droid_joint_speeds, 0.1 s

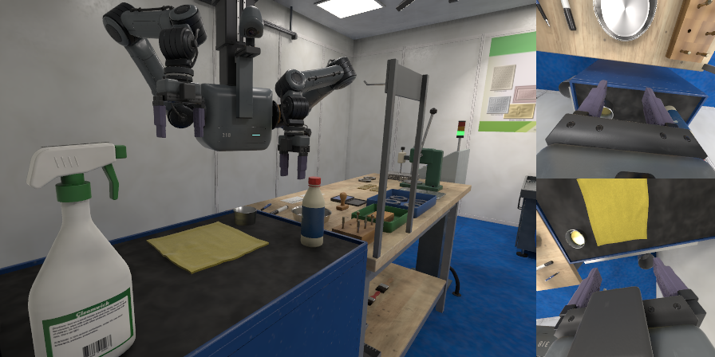R joints -27 145 32 101 -70 44 118, 479 -328 1234, 0 0 -100, 34 -94 0, 94. L joints 118 12 -110 101 -71 24 104, 449 25 1102, 0 0 -100, 96 28 0, 63. Torso joints 461. Base. Camera 1230 -471 1254, -87 45 -18, 46 89 2

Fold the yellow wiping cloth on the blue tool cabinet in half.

[0.00, 0.00, -0.01, -0.01, 0.00, 0.00, -0.02, 0.00, 0.00, -0.03, 0.02, -0.06, -0.03, 0.04, 0.04, 0.29, 0.000, 0.000, 0.000, 0.00]
